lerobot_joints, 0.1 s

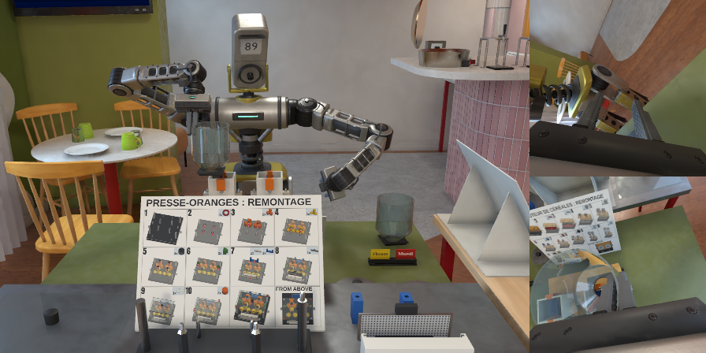R joints 134 49 -97 126 97 -89 76, 394 -164 414, 54 -2 -84, -1 -100 2, 5. L joints 62 63 -83 101 124 -115 159, 232 282 160, -87 -19 -46, 39 31 -87, 46. Torso joints 351. Base. Camera 1909 116 762, -95 -3 -31, -3 100 -2
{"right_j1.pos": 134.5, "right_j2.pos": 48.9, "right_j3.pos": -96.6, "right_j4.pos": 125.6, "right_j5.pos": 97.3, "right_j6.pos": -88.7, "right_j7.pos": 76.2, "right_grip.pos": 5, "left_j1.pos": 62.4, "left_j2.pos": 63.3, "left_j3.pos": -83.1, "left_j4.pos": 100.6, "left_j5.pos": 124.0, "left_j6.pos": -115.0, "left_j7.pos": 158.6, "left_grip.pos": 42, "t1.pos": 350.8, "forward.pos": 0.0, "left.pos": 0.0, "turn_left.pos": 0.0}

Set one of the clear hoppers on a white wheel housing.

{"right_j1.pos": 135.6, "right_j2.pos": 46.0, "right_j3.pos": -94.8, "right_j4.pos": 128.9, "right_j5.pos": 100.4, "right_j6.pos": -88.4, "right_j7.pos": 82.7, "right_grip.pos": 0, "left_j1.pos": 80.0, "left_j2.pos": 60.5, "left_j3.pos": -101.9, "left_j4.pos": 102.1, "left_j5.pos": 120.0, "left_j6.pos": -115.6, "left_j7.pos": 148.6, "left_grip.pos": 42, "t1.pos": 348.4, "forward.pos": 0.1, "left.pos": 0.0, "turn_left.pos": 0.0}
